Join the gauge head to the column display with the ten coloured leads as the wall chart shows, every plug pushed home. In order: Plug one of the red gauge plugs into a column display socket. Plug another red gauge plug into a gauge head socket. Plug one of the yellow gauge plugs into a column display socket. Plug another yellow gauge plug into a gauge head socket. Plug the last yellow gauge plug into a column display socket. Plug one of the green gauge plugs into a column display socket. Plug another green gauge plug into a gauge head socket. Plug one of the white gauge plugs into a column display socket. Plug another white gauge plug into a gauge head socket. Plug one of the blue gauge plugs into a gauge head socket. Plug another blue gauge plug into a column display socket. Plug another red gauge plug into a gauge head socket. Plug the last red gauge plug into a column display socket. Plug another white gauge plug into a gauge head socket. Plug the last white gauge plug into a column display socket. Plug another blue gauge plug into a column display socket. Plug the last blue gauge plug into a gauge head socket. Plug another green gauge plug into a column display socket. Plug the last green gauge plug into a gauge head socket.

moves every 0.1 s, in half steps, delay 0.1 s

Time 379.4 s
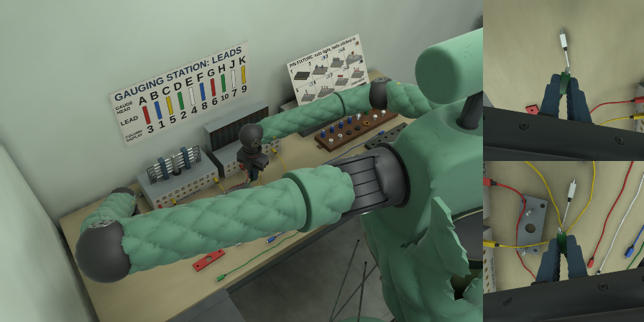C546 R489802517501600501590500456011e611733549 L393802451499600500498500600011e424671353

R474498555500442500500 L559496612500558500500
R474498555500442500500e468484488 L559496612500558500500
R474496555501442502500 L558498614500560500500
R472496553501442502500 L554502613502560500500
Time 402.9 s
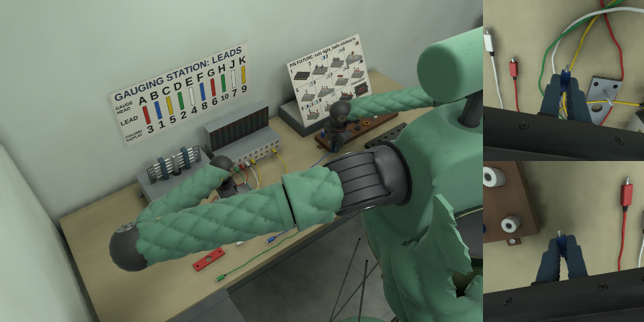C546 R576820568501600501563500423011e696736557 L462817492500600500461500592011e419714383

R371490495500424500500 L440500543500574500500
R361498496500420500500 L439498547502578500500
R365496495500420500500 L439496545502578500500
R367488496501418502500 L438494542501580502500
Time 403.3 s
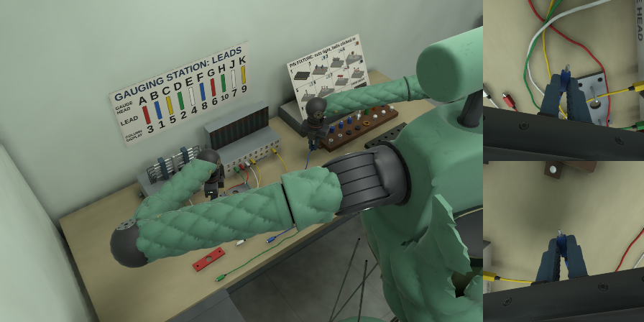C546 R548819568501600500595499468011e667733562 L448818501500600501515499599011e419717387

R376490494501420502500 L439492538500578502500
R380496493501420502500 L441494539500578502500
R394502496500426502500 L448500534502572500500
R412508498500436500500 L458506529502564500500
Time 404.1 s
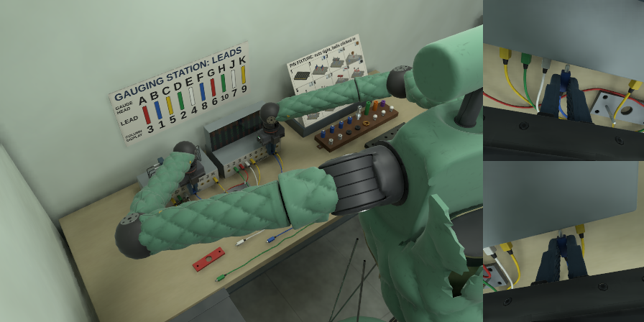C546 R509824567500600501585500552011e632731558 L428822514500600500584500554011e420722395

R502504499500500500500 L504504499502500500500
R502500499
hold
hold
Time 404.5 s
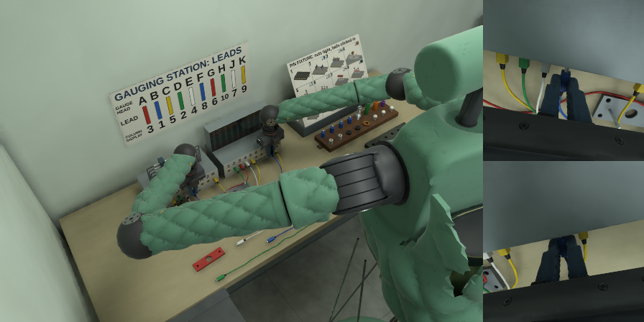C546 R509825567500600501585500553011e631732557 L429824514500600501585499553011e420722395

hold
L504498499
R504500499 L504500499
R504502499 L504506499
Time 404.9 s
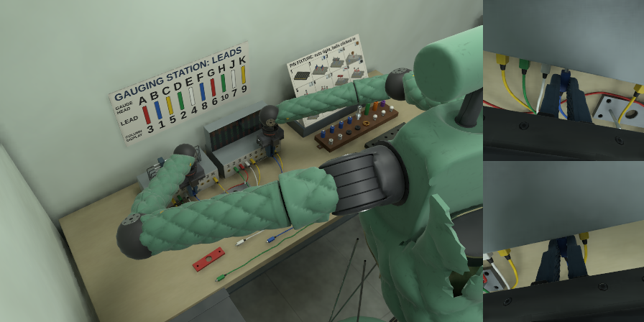C546 R509825567500600501585500553011e631732557 L429824514500600501585499553011e420722395

R502504499 L502506500
R500506498 L501506502
R500504498 L500504502
R500502500 L500504502
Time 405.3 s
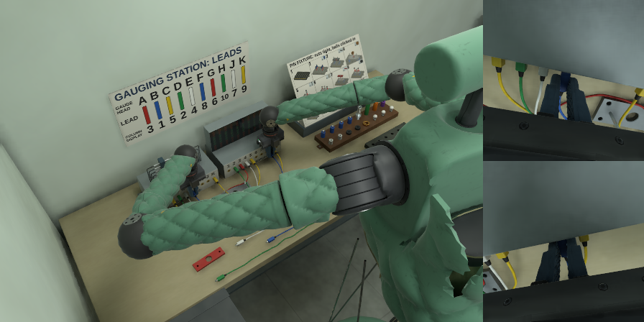C546 R509827567500600501585500553011e631733557 L429826515500600501585499553011e420724396

R499498504 L499500504
R499498506 L498498508
R498496508 L498496510
R498498510 L497496512
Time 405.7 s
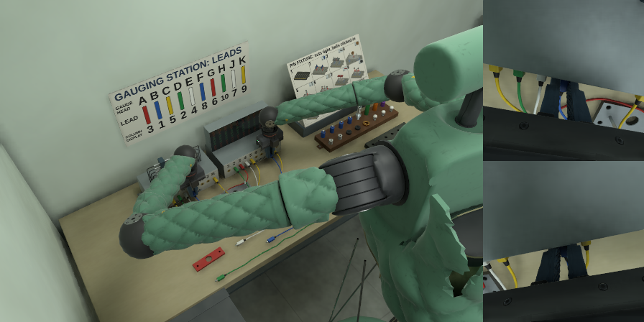C546 R508828568500600501585500553011e630733557 L428827516500600501584499554011e421725398

R498498510 L495498513
R495498511 L495498513
R495498513502500500500 L494498515
R495496513 L494498515
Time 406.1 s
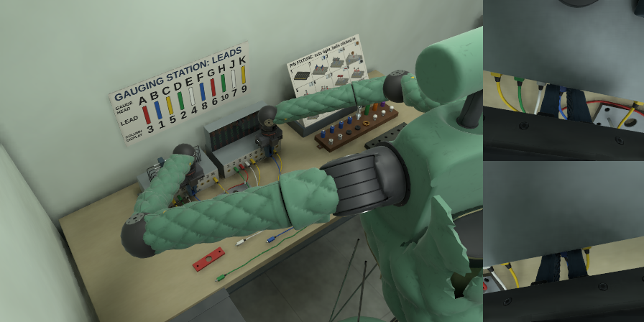C546 R507827570500600500585500553011e628733556 L427827517500600500584500554011e421726399

R495496511
hold
hold
R500496502 L500500506
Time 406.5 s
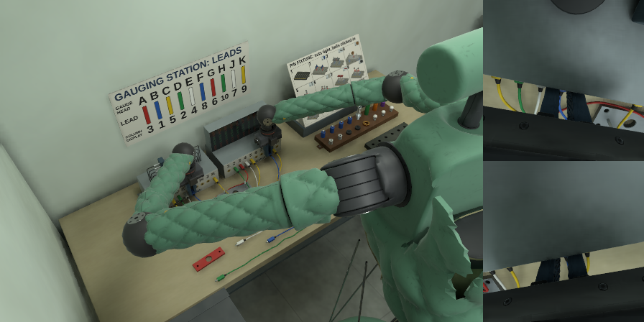C546 R507827570500600500585500553011e627733556 L427827518501600499584500554011e421726400

R502496499501500502514 L503500503504500501514
R502496499502500500507 L504500501502500500507
hold
hold
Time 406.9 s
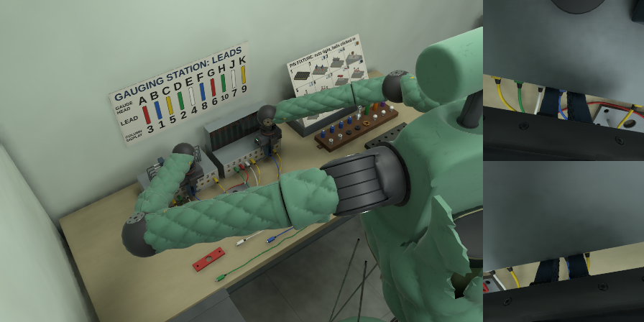C546 R507828571500600501585499553021e628733556 L427827518501600500584500554018e421726400

R505490495 L505490495
R509476490 L509476490
R513462483 L513462483
R523450475 L519452474
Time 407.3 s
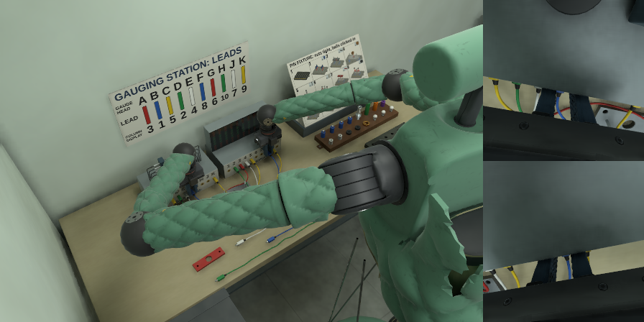C546 R508825570500600501585499553018e630731558 L427825517500600500584500554018e420724397

R534450469500504502504 L527454466500498500504
R556466475500514500500 L538470464500486500500
R579486481498528500500 L547490462500472500500
R603498485498544500500 L561500455500456500500
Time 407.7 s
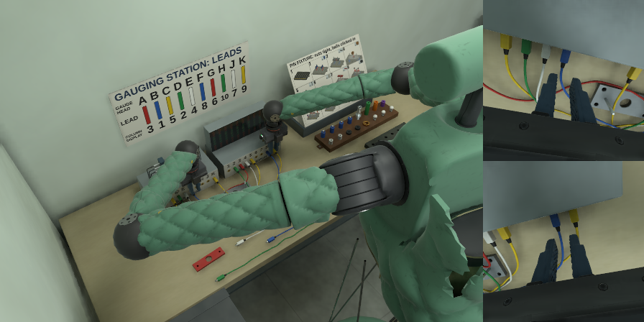C546 R516817564500600502588499547022e642728562 L434818510500600501581499559022e419718391

R621500485498556500500 L571498448500442500500
R632496482500562500500 L576494443500434500500
R634490482500564500500 L576492443500434500500e498486483
R630492481498564500500e616520490 L573494446500436500500
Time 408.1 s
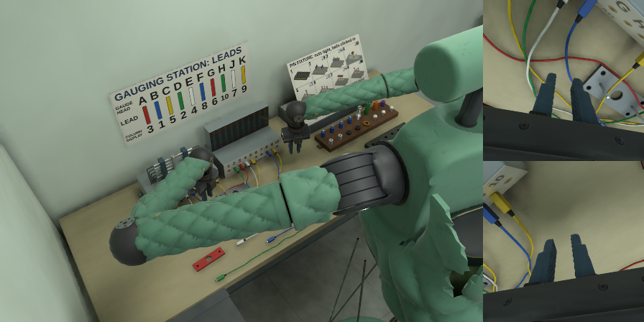C546 R542817561500600502600500508022e669729563 L448818499499600501549500587022e419714385

R632498484498566500500 L575494449500434498500
R632502484500564500500 L573498446500434498500
R635500487500564500500 L572500444500434500500
R633504480498564500500 L574502442500434500500
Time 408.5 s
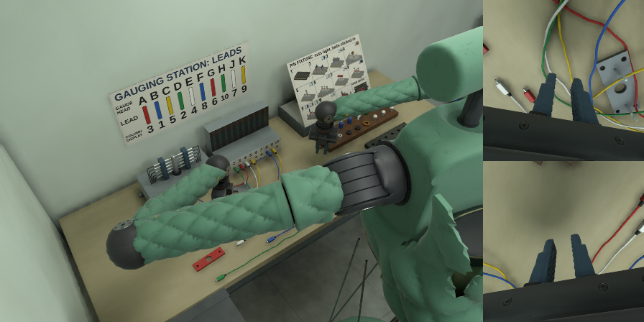C546 R570816558500600501592501461022e697732558 L464817488499600501503499600022e419711381

R630510477498566500500 L576504443498434500500
R609514478500560498500 L564508452500440500500
R586514485500552498500 L549514463500446500500
R555512493500536500500 L529514476500462498500
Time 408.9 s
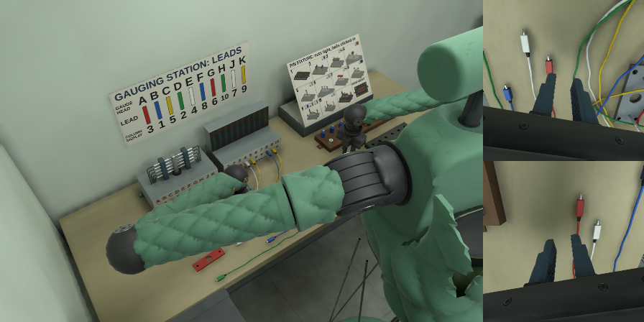C546 R595819553501600501566500424022e719735550 L478819477499600501459499591022e419712378

R530508497498520500500 L515508489500480498500
R511502499 L505502495500492500500
hold
hold
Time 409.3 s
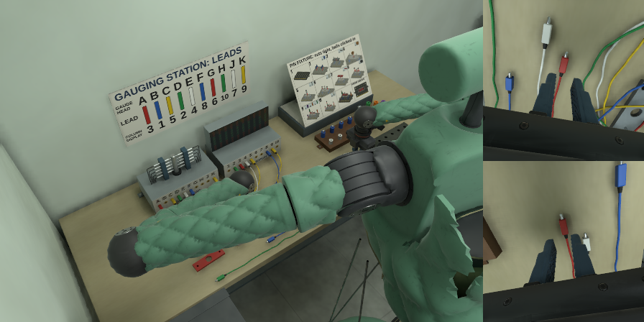C546 R600820553501600500555500416022e723735548 L481821475499600501446499584022e420713378

hold
R503514497 L503512497500500500500
R503532495 L500530494500498500500
R503546495 L499544496
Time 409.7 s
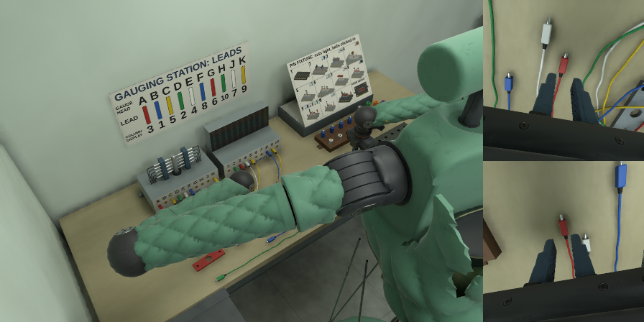C546 R601823553501600500555499416022e723737547 L481823475499600500446499584022e420715378

R502548499 L500548498
R502544499 L503544497
R502532499502502500500 L503530497
R504518499 L502518499
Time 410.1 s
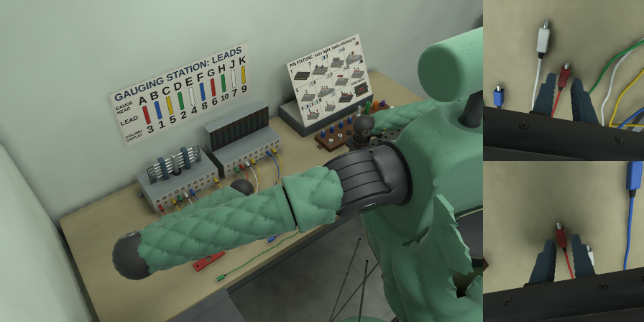C546 R601833552501600500555499416022e721741546 L481833474500600500445500584022e421720380

R505510497 L502508499
L502502499
hold
hold
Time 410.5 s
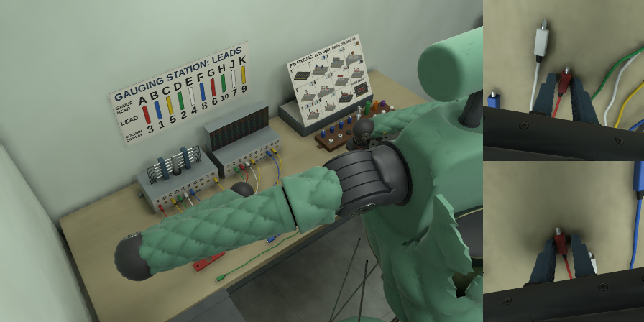C546 R601835552501600501554500416022e721742545 L481835474499600500445499584022e421721380

R500498500500500500478 L502496499500500500478
hold
R502498499
hold
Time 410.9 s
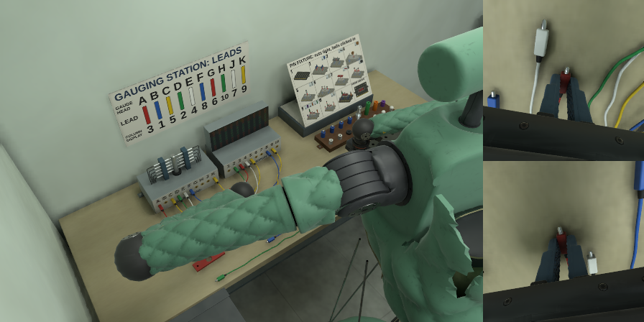C546 R601835552501600501554500416011e721742545 L481835474500600500445500584011e421721380

hold
hold
R502474499 L502474499
R498446501500498500500 L502448499500502500500
R481408503500490500500e485458527 L497410503500508500500
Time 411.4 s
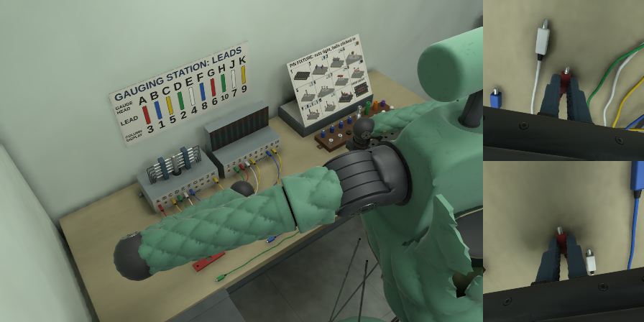C546 R600830553501600501555500416011e722740546 L481830474499600500446499584011e421718379

R460386504500480500500e467450539 L486388513500518500500
R428390507500466500500e432456549 L467390531500534500500
R399420508498454500500e401470551 L455416547498548500500
R372452509498446500500 L446448561500556500500
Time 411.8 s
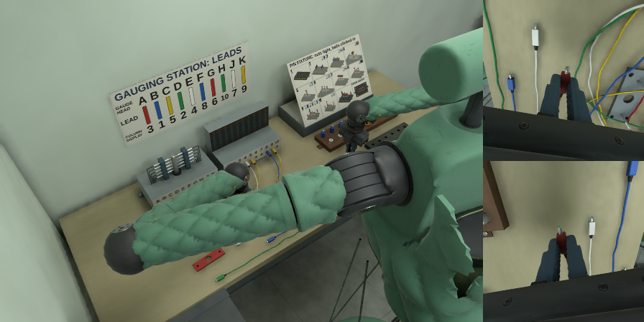C546 R586809554501600501573500431011e710731555 L475809480500600500467499594011e418707378

R364484509500444500500 L441478562500558500500
R362500509502442500500 L442494560500560500500
R364496509501442502500 L443494556501560502500
R366494508500442502500 L441494553501560502500
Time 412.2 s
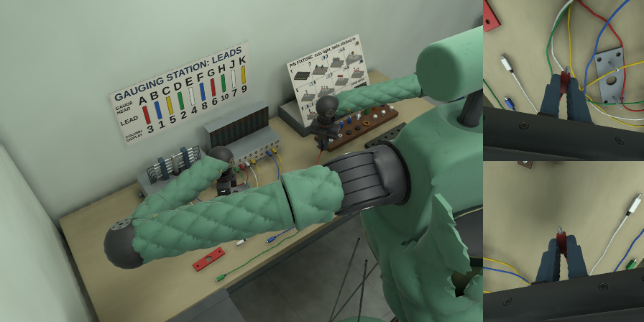C546 R556808557501600501594499467011e680730562 L461807494500600500510500600011e418710382

R370492507500444502500 L442496551502558500500
R367494504501442502500 L439496553500558500500
R369496504501444502500 L439496553500558502500
R369498506502444500500 L443496556501558502500
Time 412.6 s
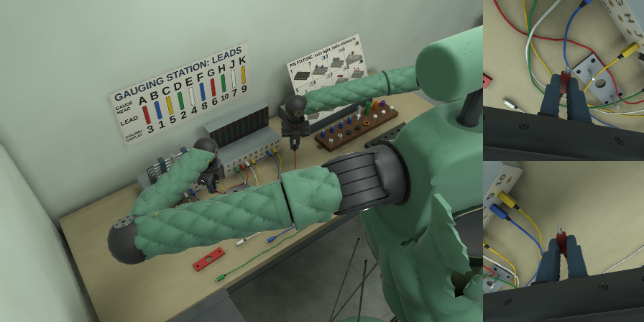C546 R527807559500600501600500509011e652727563 L447807505500600500550500586011e419714388

R370502509502444500500 L447500557502558500500
R385516506501448502500 L453516548500554500500
R406534503501454502500 L462536536500548502500
R447556499501468502500 L480556522501532502500
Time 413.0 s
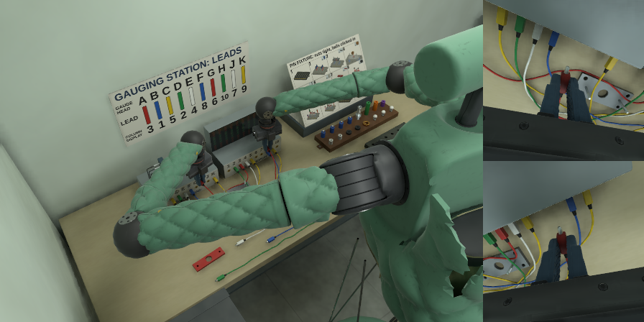C546 R501812560500600501589499545011e626726558 L436812516501600500580499561011e419720396

R476568498501482502500 L491568510501520502500
R496556499500492502500 L500554502e508530527
R502530499 L502530500
R505512497 L502510499
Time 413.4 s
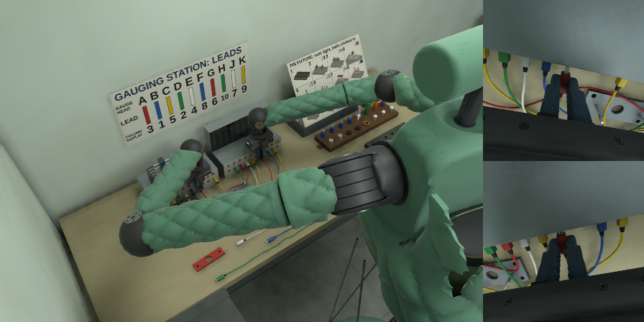C546 R498823560499600500585500553011e621732554 L434823518500600501585500553011e421724399

hold
hold
L502498499
hold
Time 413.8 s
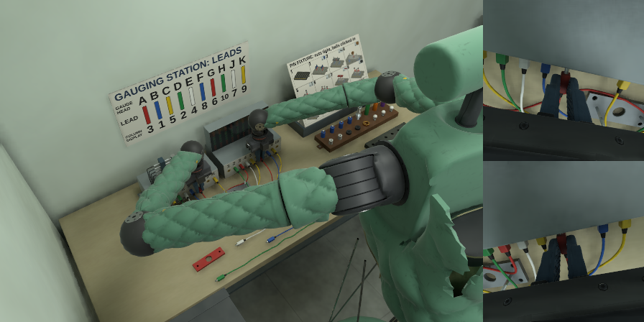C546 R498824560499600501585500553011e621732554 L434824518500600501585500553011e421725399

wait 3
L502496499
hold
hold
R502500499 L502500500
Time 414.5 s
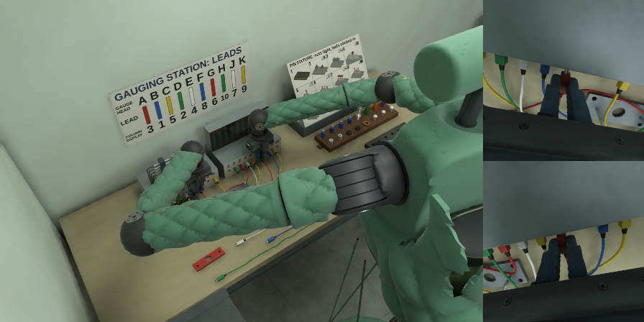C546 R498824560499600501585500553011e621732554 L434824518500600501585500553011e421725399

R503504497 L504504501
R503506497 L504506501
R503506497 L502506500
R502504499 L501504502
